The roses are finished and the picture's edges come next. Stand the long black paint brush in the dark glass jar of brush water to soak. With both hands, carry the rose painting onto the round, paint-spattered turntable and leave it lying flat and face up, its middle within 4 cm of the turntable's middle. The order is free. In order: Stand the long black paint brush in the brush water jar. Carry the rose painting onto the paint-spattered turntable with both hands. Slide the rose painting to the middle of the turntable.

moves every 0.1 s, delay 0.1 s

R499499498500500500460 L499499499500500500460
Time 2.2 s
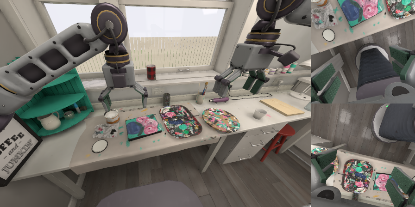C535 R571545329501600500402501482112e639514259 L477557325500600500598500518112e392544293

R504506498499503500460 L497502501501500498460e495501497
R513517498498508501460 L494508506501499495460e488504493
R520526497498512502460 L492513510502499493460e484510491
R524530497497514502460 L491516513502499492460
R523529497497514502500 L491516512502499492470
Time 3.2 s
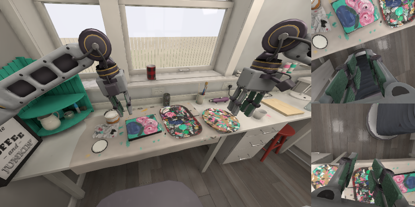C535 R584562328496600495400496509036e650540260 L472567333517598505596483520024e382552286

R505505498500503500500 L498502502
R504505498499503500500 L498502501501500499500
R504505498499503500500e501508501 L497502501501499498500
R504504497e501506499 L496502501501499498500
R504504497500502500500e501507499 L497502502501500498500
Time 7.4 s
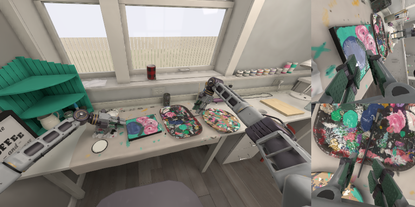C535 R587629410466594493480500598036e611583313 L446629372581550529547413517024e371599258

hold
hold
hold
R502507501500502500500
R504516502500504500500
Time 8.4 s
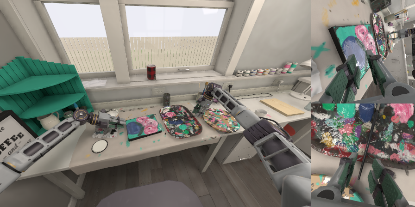C535 R588640411466594494484500599036e610586313 L446628372581550529547413517024e371599258

R500506498
hold
R499499499
hold
hold
R500498498500500500464
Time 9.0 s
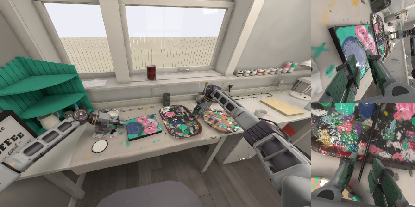C535 R588642411466594495484500599036e610587313 L446628372581550529547413517024e371599258

hold
hold
hold
hold
hold
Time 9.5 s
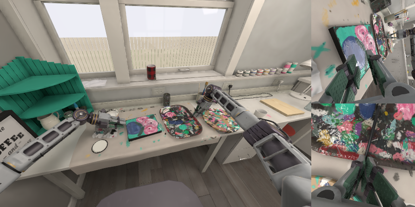C535 R588642411466594494484500599004e610587313 L446628372581550529547413517024e371599258

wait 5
R499493499
R499487499
R500479498
R500474498
R500475499
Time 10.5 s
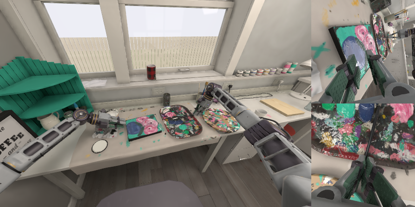C535 R588636411466594495484500599004e611585313 L446628372581550529547413517024e371599257

R499480499
R499488499
hold
hold
hold
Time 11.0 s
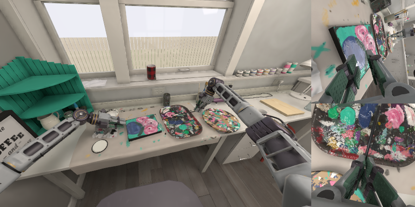C535 R588630411466594494484500599004e611583313 L446628372581550529547413517024e371599258

R498488507503498497500
R495476516506495494500
R491466523508493491500
R489461526510492488500
R487457527512491487500
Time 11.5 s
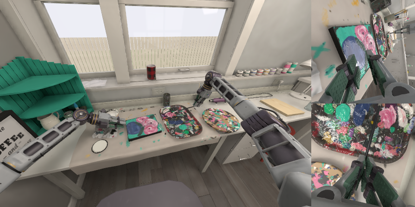C535 R585617421478598502474492596004e604575319 L446628372581550529547413517024e371599257

R486457527512491487500
R484457526512491487500
R482456525512491487500
R480457523513490487500
R478457522513490487500
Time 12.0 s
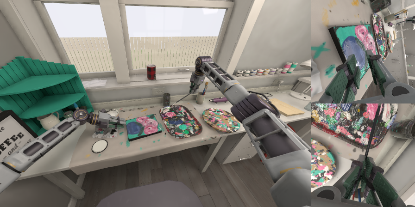C535 R576595435500598522454480587004e593562326 L446628372581550529547413517024e371599257

R476458521513490486500
R474459520514489485500
R470460518515488485500
R468462516515488484500e479491504
R466465514516488484500e482495504
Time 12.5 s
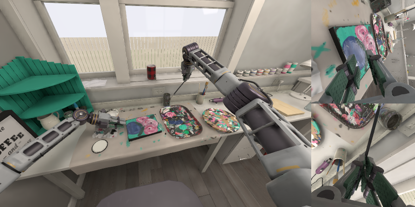C535 R562573447519586547431477569004e583553328 L446628372581550529547413517024e371599257

R464469512516487484500e487497502
R464474509516487483500e490499502
R463478506516487483500e493502501
R464485504516487484500
R466490502515487485500
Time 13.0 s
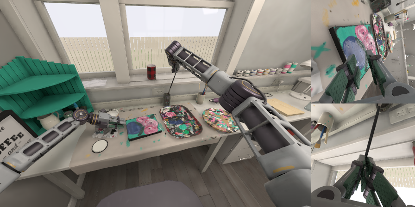C535 R542560452528560575411486544004e581552329 L446628372581550529547413517024e371599257

R471495500513489486500 L501498499
R478498499510492489500e500497499
R489500499505495495500
R498498498
hold
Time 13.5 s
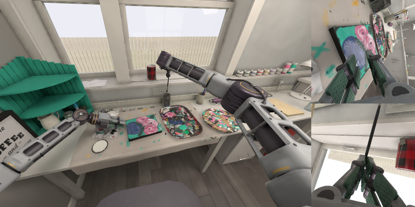C535 R532560453526543586405495531004e582552328 L446628372581550529547413517024e371599257

R501499499500500500500
R501500499
R502507497e498499501
R503515496e503499499
R503523496e504505499
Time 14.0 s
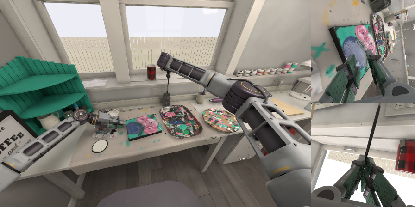C535 R533563452526543586405495531004e584552328 L446628372581550529547413517024e371599257

R503528497500500500500
R504533498
R505532499500500502500
R506530500500500504500
R508530500499500504500
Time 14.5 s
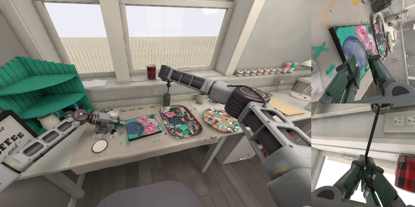C535 R534581452525544586405493531004e587558327 L446628372581550529547413517024e371599257

R509524500499499504500
R508518500499499504500
R506513500499500503500
R505510499499500502500
R504507499
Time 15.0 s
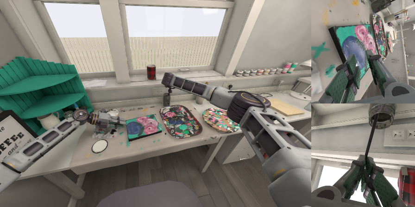C535 R538591453522547586406488531004e590563327 L446628372581550529547413517024e371599257

R503505499500500501500
hold
R501499499
hold
hold
R500498499500500501524
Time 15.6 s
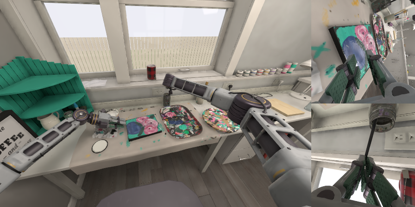C535 R539593453522547586406487531004e591564326 L446628372581550529547413517024e371599257

hold
R501499498500500500500
hold
hold
R500498499
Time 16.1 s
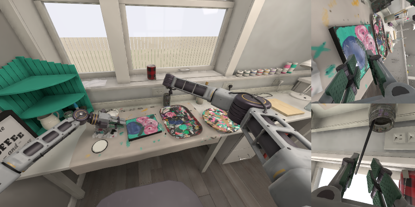C535 R539593453521547586406487531030e591564326 L446628372581550529547413517024e371599257

R500498497
R496495486
R493492474
R490485464
R488479459500501501500
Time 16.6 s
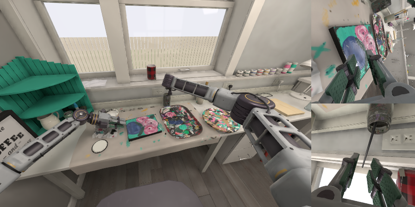C535 R536591445521547586406487531030e596562324 L446628372582550529547413517024e371599257

R488476460499506504500
R489480466498511508500
R491491474497516512500
R493501479496520515500
R494506483496522516500
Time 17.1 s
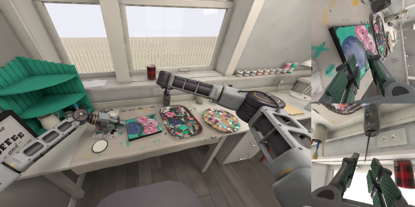C535 R530584428529553580416475548030e595561325 L446628372581550529547413517024e371599258

R494508484496522516500
R494510485496521516500
R495510485497521516500e482498505
R496511486497521516500 Le501499503
R496510487497521516500
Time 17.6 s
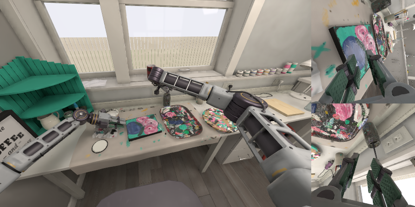C535 R527589420539569561452458577030e586561328 L446628372581550529547413517024e371598258

R495511487496521517500
R495513486496521517500
R495512487496521516500
R496512487496521516500
R495512487497521516500
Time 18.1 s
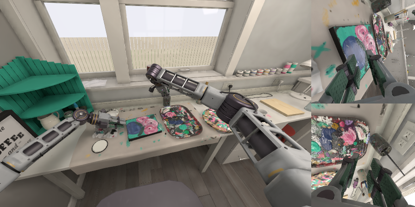C535 R524597413536584540500457590030e581567329 L446628372581550529547413517024e371598258

R495512487497520516500
R495512487496520516500
R495513487496521516500
R495513487497521516500e500519497
R495513487497521517500
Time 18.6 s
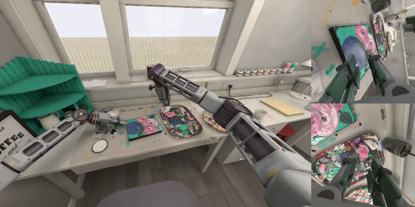C535 R520604406520595523547470583030e581575327 L446628372581550529547413517024e371598258

R495514487496520517500
R494514488496520516500
R494516488496521516500
R494518487497521516500
R495522487497520516500
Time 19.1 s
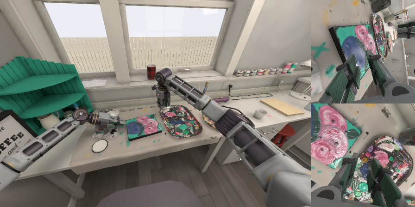C535 R517613400497599513582495557030e587587323 L446628372581550529547413517024e371598258

R495525488496519515500
R497528492497513511500
R498527496499506506500
R500517498
hold
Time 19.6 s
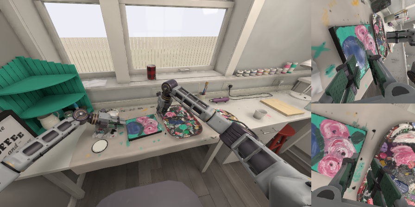C535 R515628396481597511592514536030e591597318 L446628372581550529547413517024e371598258

hold
hold
hold
R501499499
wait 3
R501499499500500500470
hold
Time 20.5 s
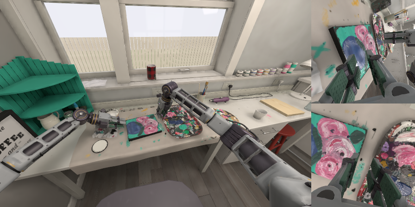C535 R515628396481597511592514536030e592597318 L446628372581550529547413517024e371598258

hold
R500498499
hold
hold
R500504499 L499503499
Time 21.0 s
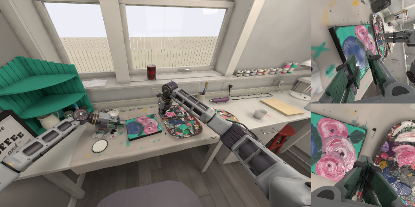C535 R515628396481597511592514536000e592597318 L446628372581550529547413517024e371598258

R500513499500501500500e495508497 L496512500500501500500
R499521498 L496519501
R498523498 L498521500
R498521498 L501520499
R499516498 L503515500
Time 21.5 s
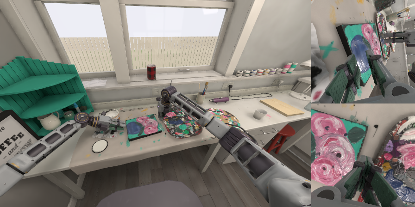C535 R514638396481598511593514535000e591601315 L445637372582550529547413517024e373602258

R499511498 L505509501
R499509498 L507504501
R499505499 L506500501
R499501499 L503498500
L501498499
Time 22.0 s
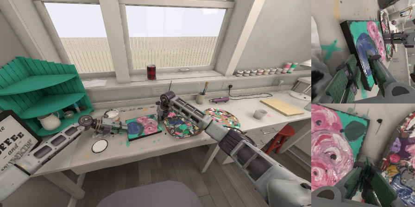C535 R513644396481598511593514535000e590603315 L447641373582550529547413517024e375603259

hold
hold
R499499499 L502498499
R497499498 L505498500
R495498497 L507499501
R494498497 L507499501
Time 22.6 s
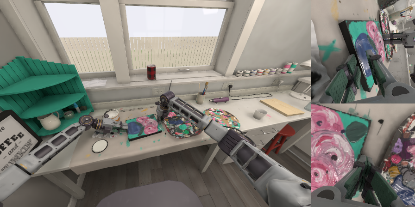C535 R512644395481598511593514535000e589603315 L449641374582550529547413517024e375603260

R493498497 L507498501
R491498496 L509498502501501500500
R489496495 L511497502
R488493495 L512494502
R488487494500499502500 L513488502
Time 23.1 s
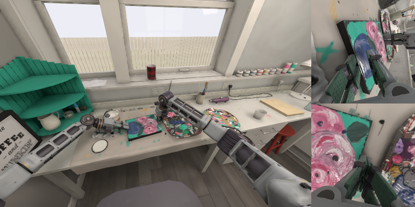C535 R511644395483598512593512534000e588602316 L449641374581552529549414517026e375603261

R489481493 L514480501
R489476493 L515474500
R488474494 L514472501
R488476494 L514474501
R488482494 L514479502501501496500
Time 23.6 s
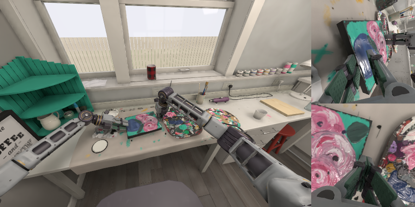C535 R511634395484598513594511534000e589599317 L449632374580553529550415517027e373599261

R488487494 L515486502
L515491501
hold
hold
hold
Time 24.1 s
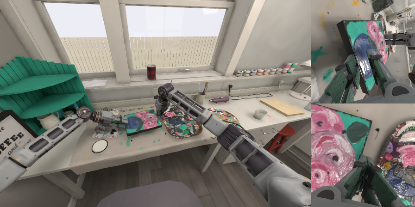C535 R511630395484598513594511533000e589598318 L449628375580553528550415518027e373598261

R498497494 L524495501
R509496496499497503500 L536495501502500496500
R520496497 L547495500502499496500
R527497497499497504500 L554494501
R533498499499496504500 L561493501501499497500
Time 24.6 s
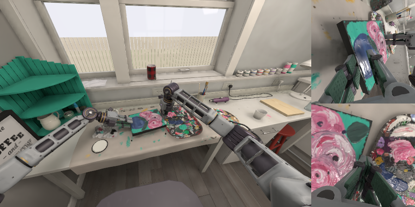C535 R523630396484598512593511535000e597597315 L461628375580553530549415518027e376599264

R537497500499496503500 L565493501501499497500
R538496498499497503500 L566494500502499496500
R538497498499497503500 L566493500502499496500
R538497499499496503500e518499489 L566493500502499496500
R538497499499496503500 L566492500502499496500
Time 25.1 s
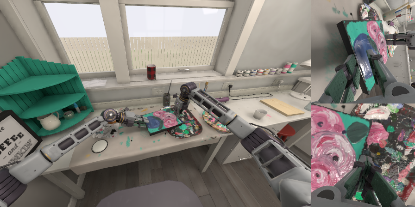C535 R550629398483598512592511539000e612594308 L489628375578553533549415520027e385601274

R538497499499496503500 L565493500502499496500
R538498498 L565492500502499496500
R538498499499497503500 L565492500502499496500
R537498500499496503500 L564492501502499496500
R537497499 L564492501502499496500
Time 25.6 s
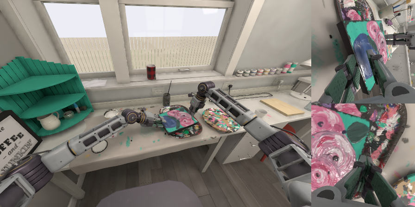C535 R577628401482598511590511542000e622590301 L517627375577553536548415522027e399601285

R537497499499497502500 L564492500502499496500
R537497500499496502500 L564491500502499496500
R538497499 L564490500502499496500
R537497499499497503500 L563491500502499496507
R537497500499496503500 L564491499502498496500
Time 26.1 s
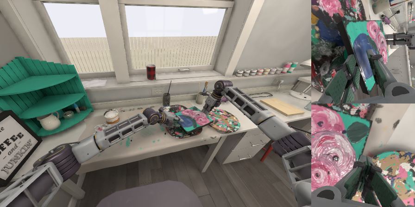C535 R604627403482598511588511545000e628585297 L545626376575554538548416524027e420601294

R537498500 L563491500
R537498500499497502500 L563491500503499496500
R536497501499496502500 L562492501503499495500
R536498500 L562493500503498495500
R532503500498497502500 L558497500
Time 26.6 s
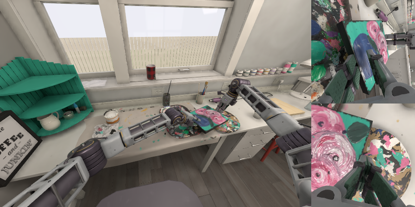C535 R631627405482598510587511549000e628581299 L574626376574553541547415526028e445598298

R527508499498497502500 L552501500502499496500
R514513498 L538506500
R500515497499498502500 L524508499503500496500
R491513496 L515507499
R488510496 L512504499e516498496
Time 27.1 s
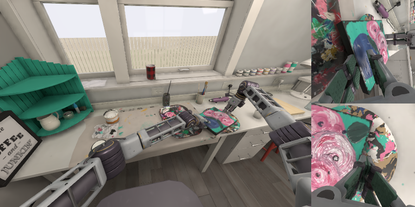C535 R643633406482598510586511551000e624580303 L586633376573553542546415527028e459597295

R487507496 L511501500e514495497
R487505496 L510498500e513495498
R487503495 Le514496498
hold
hold
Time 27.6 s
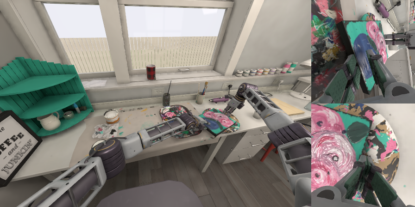C535 R644636406482598510586510550000e624580304 L587634376573553543546415526026e460595297

L510498500
R487501497
R492500499 L507498498
R498498502 L504498496
R503492503 L499497493
R506484502 L492496491
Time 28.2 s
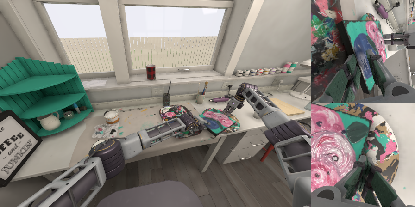C535 R644636408480598509585513551000e619578308 L587634375574551544544414525025e458596296

R502474498 L487494490
R494468494500500499500 L487493490
R488477490 L489494491
R483490488501500499500 L492494492
R481496488501501499500e513513484 L493494493
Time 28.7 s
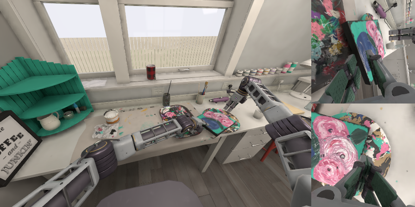C535 R642625407481598508585512552000e625577304 L582632371575550543543413525024e450599297

R481496488501501499500e510512486 L492494494
R479496488501500499500 L492493493
R474498485501500499500 L488490490
R469499482502501499500 L484488487
R465499479502501498500 L481486484
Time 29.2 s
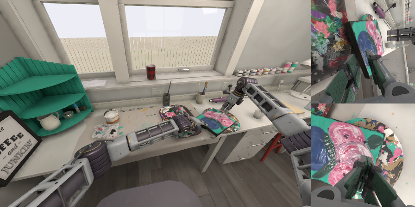C535 R630624400485598511586508551000e633581292 L577628367575550543543413525024e441600297

R460499476502501497500 L478484482
R456500474502501497500 L476482480
R453500473502500498500 L475482479
R453499474502500498500 L474482479
R453500474502501497500 L474481480
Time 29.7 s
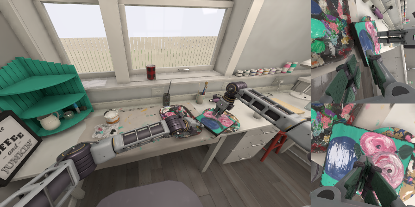C535 R608624388491598516587500550000e641579282 L564620358575550544543413524024e426601295

R453500473502501497500 L474481480
R453501473502501497500 L475481479
R457506476501501497500 L476482480
R471523484501500498500 L479484483
R488535493 L482487486
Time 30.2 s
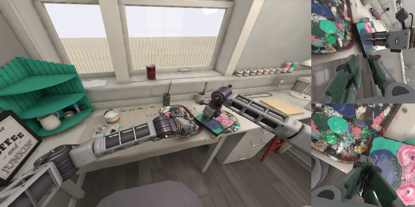C535 R584627375499598520587492548000e641581281 L551610347575550544543413524024e412600293

R503525500500500500500 L487489488
R513506506 L490491491
R518498510 L490492492
R520498511 L491492492
R521498512 L491493492
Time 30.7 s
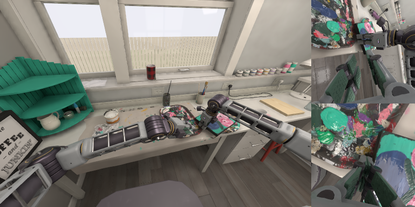C535 R588636378499598520587491548000e641581280 L544606342575550543543413524024e406599291

R522498512 L492494493
R520498511 L493495494
R518498509 L495495495
R514498507 L497497497
R508496504
